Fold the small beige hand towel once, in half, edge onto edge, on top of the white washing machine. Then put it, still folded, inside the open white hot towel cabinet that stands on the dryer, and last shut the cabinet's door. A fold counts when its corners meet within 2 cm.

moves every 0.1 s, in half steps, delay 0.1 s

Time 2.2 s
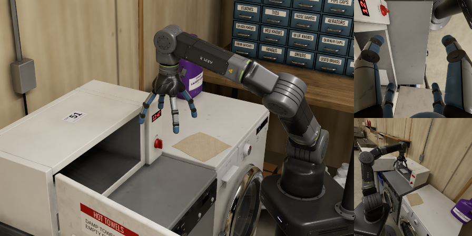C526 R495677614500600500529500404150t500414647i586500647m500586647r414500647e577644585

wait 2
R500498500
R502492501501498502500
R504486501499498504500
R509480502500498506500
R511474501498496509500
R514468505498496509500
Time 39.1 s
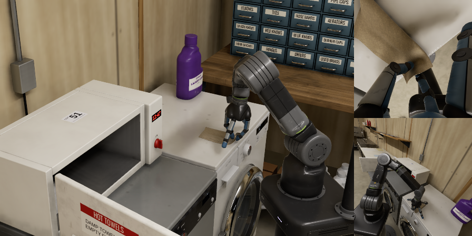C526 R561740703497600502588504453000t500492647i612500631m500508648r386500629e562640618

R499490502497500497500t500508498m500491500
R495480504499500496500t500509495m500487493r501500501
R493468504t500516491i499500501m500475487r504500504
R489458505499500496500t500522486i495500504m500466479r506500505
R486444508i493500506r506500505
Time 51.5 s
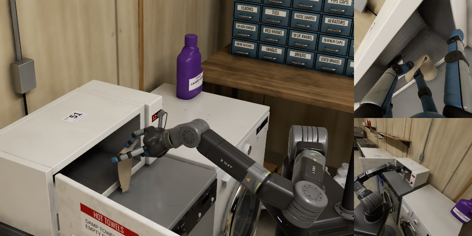C526 R464705614420543543537591480000t500492649i599500641m501506651r410500645e590711548

R431554536509500516500
R433550537505500511500e453514519
R433546537504498507500e450498520
R432540538
R431534536500500500500
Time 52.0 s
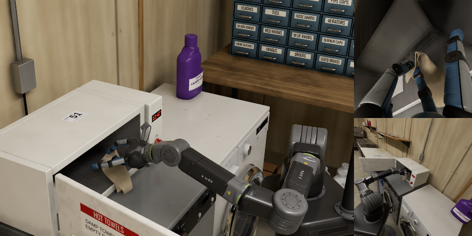C526 R448716622416530545526595486000t500492649i599500641m501506651r410500645e579719552

R433528535497500497500
R436524532496500495500
R443522532496500493500
R445522528495498491500
R453522525495498489500e449486535
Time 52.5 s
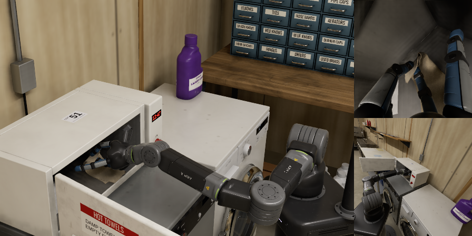C526 R433723630417533545529595484000t500492649i599500641m501506651r410500645e565716560

R458520522495498489500e455490533
R467516517495500491500
R475510513496500495500
R487506506497500497500
hold
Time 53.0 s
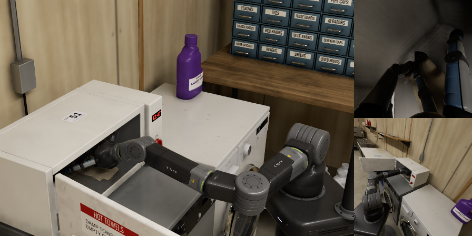C526 R424727635419540543535592481000t500492649i599500641m501506651r410500645e556714567

hold
hold
hold
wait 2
R495496504501500502500t500523486
R491494505503500503500t500520488i504500497m499472483r496500498
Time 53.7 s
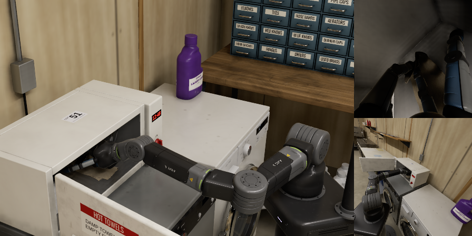C526 R424728635419541543536591480000t500492649i599500641m501506651r410500645e555713567

R487488506504500505500t500509494i508500494m499488491r485500492
R489486505504500505500t500505497i514500489m499496495r482500489
R493484504t500498498i513500490m499503495r483500489
R502484499502500506500t500490498m499509494r488500491
R516486489502500506500t500482497m499516493r492500494
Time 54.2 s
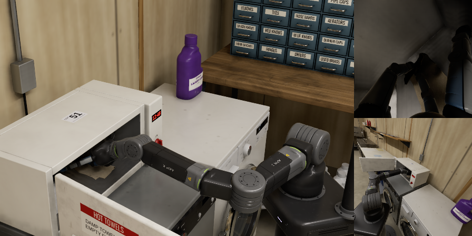C526 R422725636418538544533593482001t500492647i608500635m500509648r391500634e554713568

R531488479504500505500t500484499i507500494m500516498
R551488467503500503500t500492501i504500496m500510502
R569486458i504500496e565514451
R586484451500500500500t500501501m500500502
R596484449497500497500
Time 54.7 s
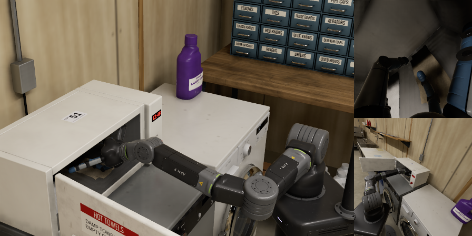C526 R431722630417534544530594484033t500476647i614500630m500525646r385500629e562714562

R601478445495500491500
R601474445492502486500e587470455
R600464443490502480500e581458463
R599460446487502477500e573452471
R588460451487500477500
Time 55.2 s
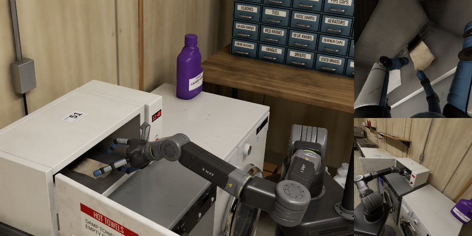C526 R454716617420543542538590480031t500476647i615500629m500524646r385500629e581711551

R574466459490500478500
R545480475494502485500
R522490488
hold
hold
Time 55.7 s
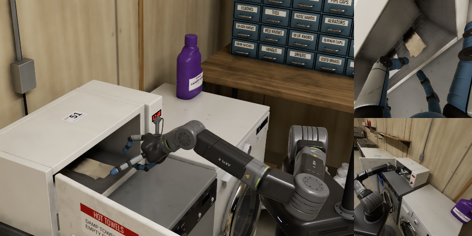C526 R466711610426555540548584474031t500476647i615500629m500524646r385500629e591703547

hold
R481510507499500498500
R464522514
R444536522497500497500
R436542522
R432544525497498497500
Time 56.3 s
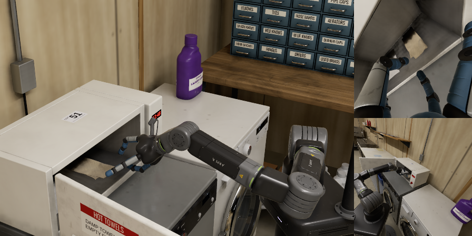C526 R461714612427556539549583474031t500476647i615500629m500524646r385500629e586702549

R436542524e439510525
R442536522499500498500
R450534520
R459526518
R469520515
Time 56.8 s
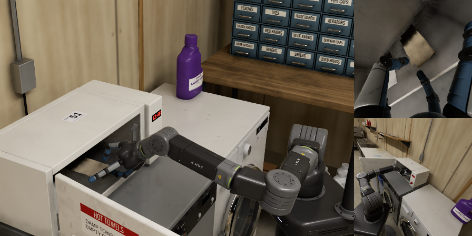C526 R447723618428558539551582473031t500476647i615500629m500524646r385500629e573704554

R481512507
hold
hold
hold
R487498504496500493500t500494500m500506500
R475496507492500486500t500492500m500508500
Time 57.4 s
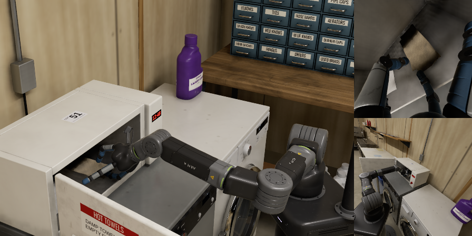C526 R443726620428558539551582473031t500476647i615500629m500524646r385500629e569705556

R472500510491500482500
R481504505491498482500
R490510503492498488500
R496510501496500493500
hold
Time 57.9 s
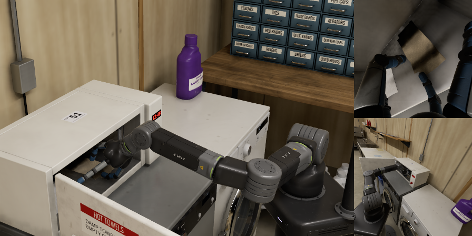C526 R439727621435568535560574468047t500468647i615500629m500531646r385500629e562699562

R500504500
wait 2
R500502500
R499506502
R499508502
R499510502
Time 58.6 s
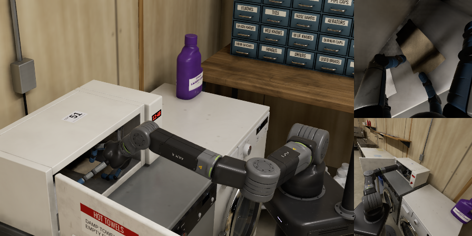C526 R438728621436568534560573468046t500468647i615500629m500531646r385500629e561699562

R496510501
R494508500m501503501
R489506497
R484506494m500505502
R481506493m499506502
